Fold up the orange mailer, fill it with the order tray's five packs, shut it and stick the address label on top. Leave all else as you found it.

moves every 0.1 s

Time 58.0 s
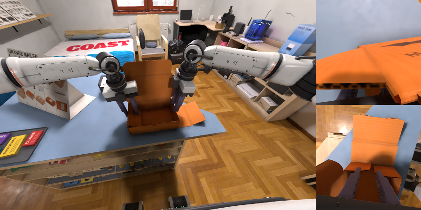C546 R521599342486599503511505401042e593533302 L468606336510599501598490516039e403527287 E494546

L499518500498501512493
L498516500498500507500
L499513500499500503490
L498509500499500501474
L500507500
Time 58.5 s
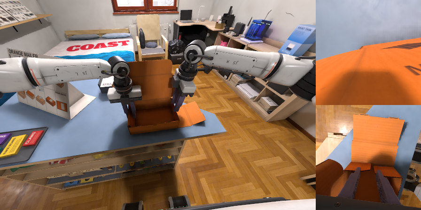C546 R521599342486599503511505401042e593533302 L466610336500600500599500516017e409527291 E494546

L498506499
L496505499
L496504499
hold
L497503500
hold
L497505500e499498499
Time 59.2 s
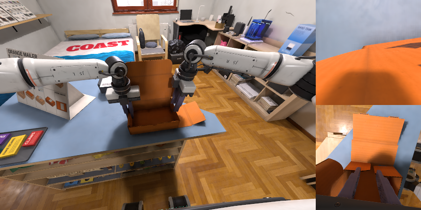C546 R520599342486599503511504401042e592533301 L465610336500600500599500516009e407527290 E494546

L497508500
L497511500
L496514500
L496515500
L496515500
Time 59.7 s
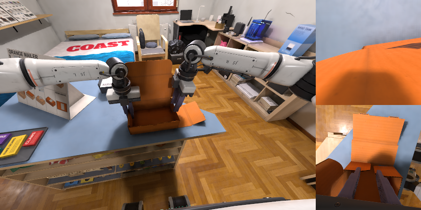C546 R520599342486599503511505401042e592533302 L465611336500600500599500516009e408527290 E494546

hold
hold
hold
R501496492498500499485 L496511500499500500500
R497481484499500501475
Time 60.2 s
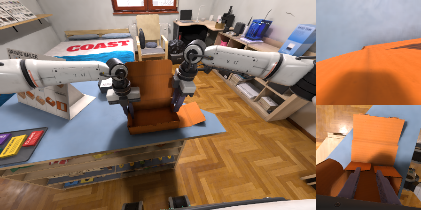C546 R521599342486599503511505401043e593532301 L465611336500600500599500516009e408527290 E494546

R477479480505502508500
R459488479509503514477
R451496478511503517500
R450498479512504518491
R450499480512504518500
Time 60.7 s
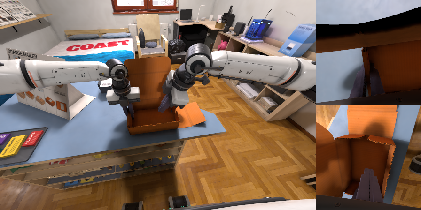C546 R500592329464591520502523403000e597534299 L464612336501600500599499515009e407527290 E494546

R449499481511503517500
R450501485507502512500e477512511
R453504490504501507500e468508514
R454505494502500504500e461506514
R458506497e461504512
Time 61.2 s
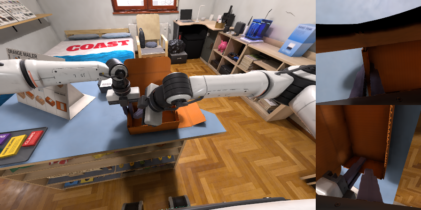C546 R473593322448579533494535406000e583539305 L464612336501600500599499515009e407527289 E494546

R475504499e475504506
R492501500e492503501
hold
hold
R501506501500501500500
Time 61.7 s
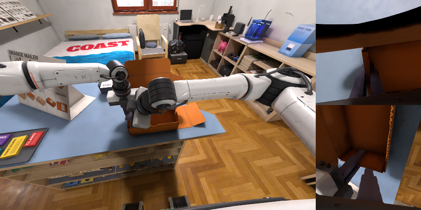C546 R466595321448579533494535406000e576542307 L464613336501600500599499515009e408528290 E494546

R502510502500502500500
R502511501
R501510501
R501513500 L497509499
R502516500 L497510499
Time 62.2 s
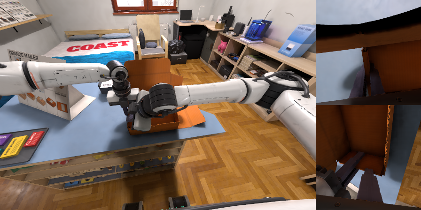C546 R467598322447577534491535407000e577544306 L464613336501600500599499515009e407528290 E494546

R502519500 L497511498
R502521500 L497512498
R503522500 L497514498
R503524500 L497515499
R503526500 L497515499
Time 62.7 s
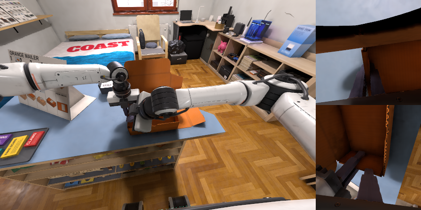C546 R466599322445576535491537407000e577546306 L464615337501600501599499515010e407529290 E494546

R503527500 L497514499
hold
hold
hold
hold
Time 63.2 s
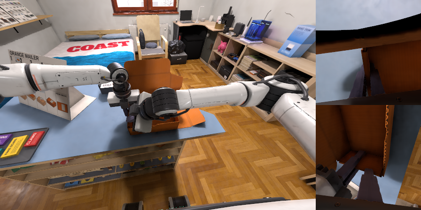C546 R466599322445575536490537408000e578546306 L464615337501600501599499515010e407529291 E494546

hold
hold
hold
R504524501
R509512501 L497509499
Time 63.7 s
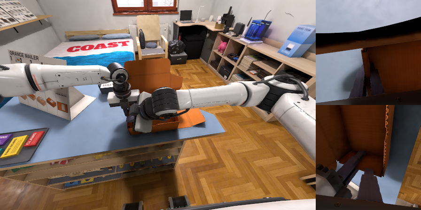C546 R466599322445575535491537407000e578546306 L464615337501600501599499515009e407529290 E494546

R517499503 L497506498
R532492505
R542482508501498498500
R546487510502491497500e547485481
R542493511504484496500e545485478
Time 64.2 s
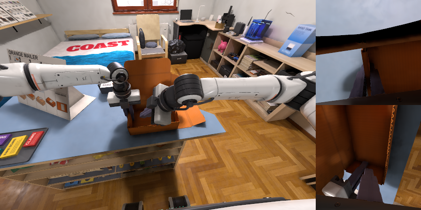C546 R484593324447579532498536407000e595540300 L464615336500600501599499515009e407528290 E494546

R536497511506479495500
R530499511508475494500
R526501511508473494500
R525501510508473494500
R525502510508474493500
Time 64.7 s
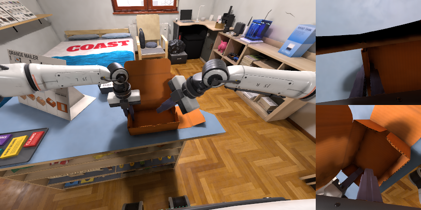C546 R500593330444580519538546419000e609537290 L464615336501600501599499515009e408529290 E494546

R524503510508474493514
R524502510508473494507
R524501510508473494500
R525502511509473494500
R526503512509473494500
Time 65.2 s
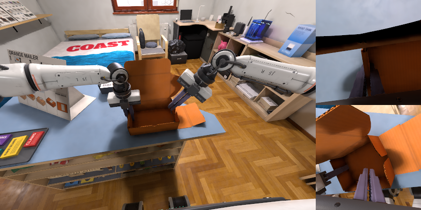C546 R516593336448585503578549461004e611538289 L464615336501600501599499515009e408529290 E494546

R528504512508474493500
R530504512508474494504
R537505514508476495500
R545508515506480497505
R547510515504487500500
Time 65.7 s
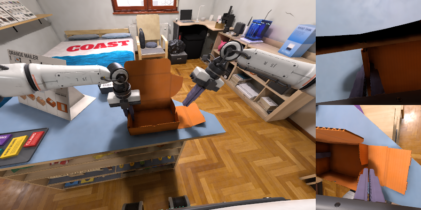C546 R535596343456590493590544507004e611539289 L464615336501600501599499515009e408529290 E494546

R547512515501495502500e511501490
R546514514500499503500
R544514514500501504500
R538520512499507508500
R530526509499513512492
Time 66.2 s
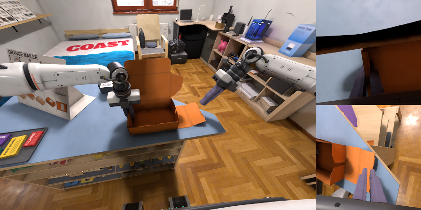C546 R560603351448585493585552508008e617542283 L464615336501600501599499515009e408528289 E494546

R513530504500515514500
R496529500500513515500
R490523498500509512500e506520485
R495511499501505506500
hold
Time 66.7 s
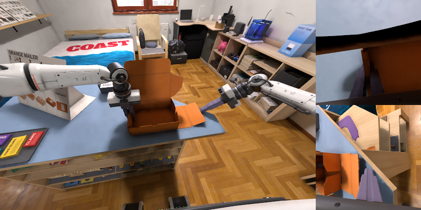C546 R561616351430572506571570492000e621552274 L464615336501600501599499515009e407529290 E494546

R500501500
hold
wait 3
R497500499
R494500498
R493499497499498500500
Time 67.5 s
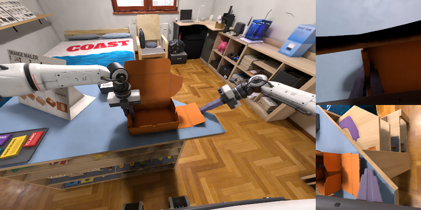C546 R560616350431572506571570492000e622551274 L464615336501600501599499515009e408528290 E494546

R491498497499496500500
R483498497500495500500
R477498497500494500514
R474498496500494500507
R476498497500494500514
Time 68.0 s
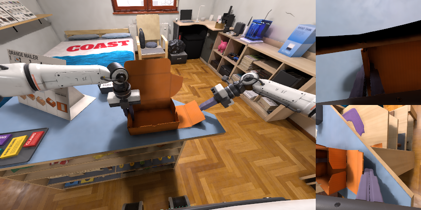C546 R550614348430572499572570499010e619552278 L464615336501600501599499515009e408528290 E494546

R483492498500495500500
R490486498500495499511
R491481498500492494500
R487479498501491490510
R486480498501494488500
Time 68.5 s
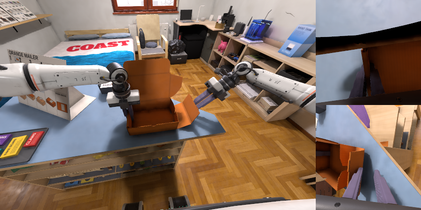C546 R544606348438578491577563509031e615549283 L464615336500600500599500515009e407528289 E494546

R484481498501498489505
R480485497501500493500
R476489496501500496507
R474494496
R472498495499499500508
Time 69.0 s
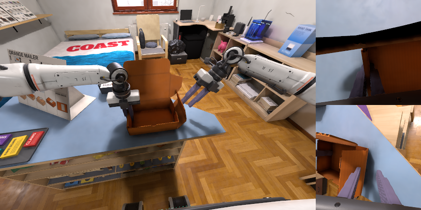C546 R533598346448585492584553511043e610544289 L464615336500600500599500515009e407529290 E494546

R472504496
R472507496500500500505e489500509
R475510497
R479509498500500499500
R481506498500500497500
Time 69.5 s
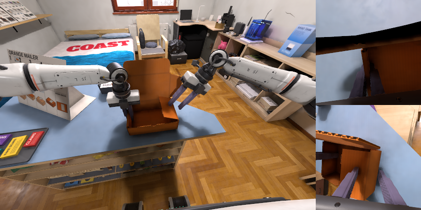C546 R519600344448585492584553511055e604545293 L463615336500600500599500515009e407528290 E494546

R486506498501500493497
R492507498501500489500
R497509499501500486492
R499511500502500484500
R501513500503500482496
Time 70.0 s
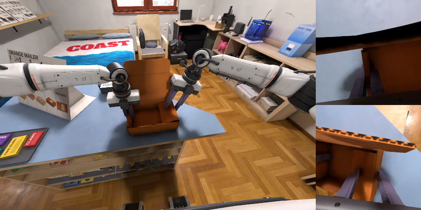C546 R515604343467594494593534512048e596541299 L464615336500600500599500515009e407528290 E494546

R502514501503499481500
R502517501502499482494
R503517501502500485500
R502517500502500488494
R503514500501500492500
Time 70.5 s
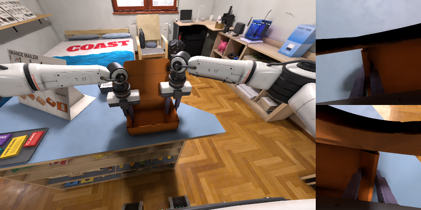C546 R517610344495600498599505513034e582537305 L464615336500600500599500515009e408528290 E494546

R503511500500500497490
R503507501500500499474
R502505501
R505505501
R509504502
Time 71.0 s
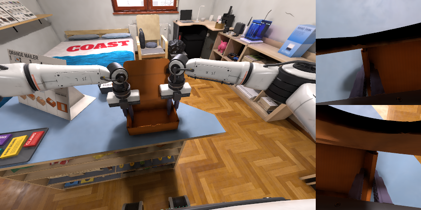C546 R519612344499600499599501514020e583538305 L464615336500600500599500515009e408529290 E494546

R508504502
R506503502
hold
R502503501
R502505501
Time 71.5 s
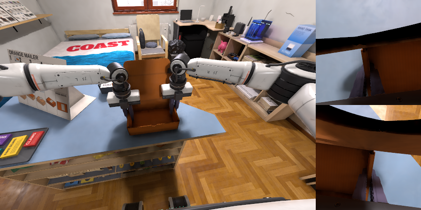C546 R520612344500600499599500514009e583538305 L464615336500600500599500515009e408528290 E494546

R502508501
R502511501
R502514501
R503515501
R503515501
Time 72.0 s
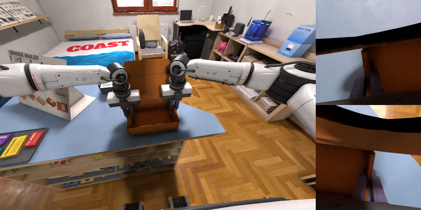C546 R520612345500600500599500514009e583538305 L464615336500600500599500515009e408529290 E494546

hold
hold
hold
E508500
E532500
E564500
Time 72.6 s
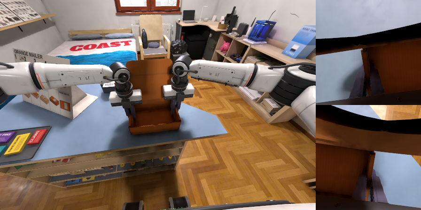C546 R525613344500600500600500510009e586538302 L468615337500600500599500511009e410529294 E496546

E592500
E605500
E598500
E572500
hold
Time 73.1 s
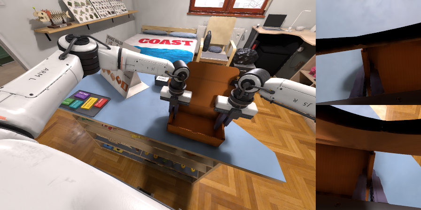C546 R573613320500600500594500465009e609538255 L519615340500600500594500466009e448529326 E523546

hold
hold
hold
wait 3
R502507499 L501504500
R502502499 L501503501
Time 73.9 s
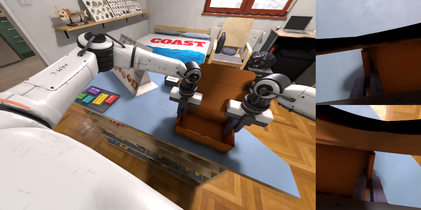C546 R581613313500600500590500456009e611538245 L529615337500600500590500457009e457529331 E528546

R502501498499502501500 L503503502499502500500
R502501497499504501500 L504503504499503500500
R501501497499504500500 L504503504499503500500
R501501497499504500506 L503503504499503500506
L502503503499502500500
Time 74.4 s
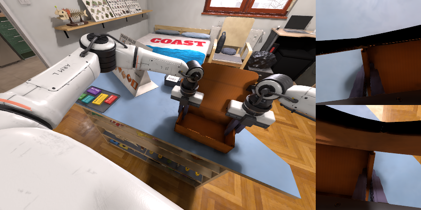C546 R581613311500600500587500451009e612538243 L531615338500600500588500453009e459529330 E528546

hold
hold
hold
L500501500500500500500
hold
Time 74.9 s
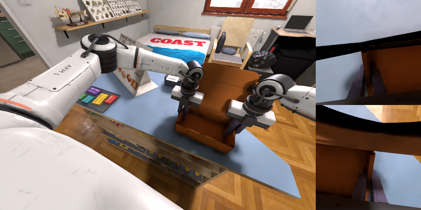C546 R581613311500600500587500450015e612538243 L531616339500600499588500452015e459529330 E528546

hold
R499500501500500500517 L500500500500500500517
R500497500 L500498500
R500494500 L500494500
R500489500 L500489500
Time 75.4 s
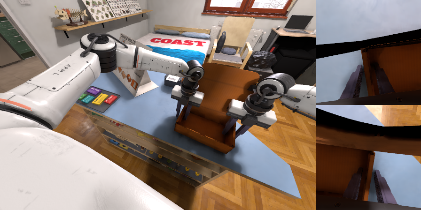C546 R581612311500600499587500450032e612538243 L531614339500600500588500452032e459529330 E528546

R500484500 L500483500
R500472498499503501500e501484498 L500467500e499495501
R499463495499507502505 L498454499500500500505e494478498
R501467490500517503500 L481460496500499500500e479471498
R505478486499526504500 L463472493500498500504e462480500
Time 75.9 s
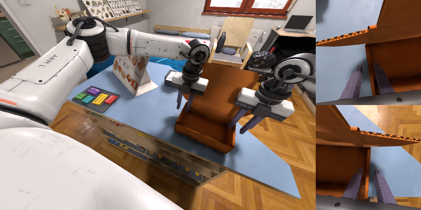C546 R581598309498600499582501443032e613531240 L530598338501600500588500452032e453520329 E528546

R507485486499530505500 L451486494499496500500e451490500
R507489486499532506505 L446496497499494501503
R508491486499533507497 L445500501499490501500
R508491486498533506500e511495477 L445500506499484501510
R507491487497532506500 L445500512499479501500
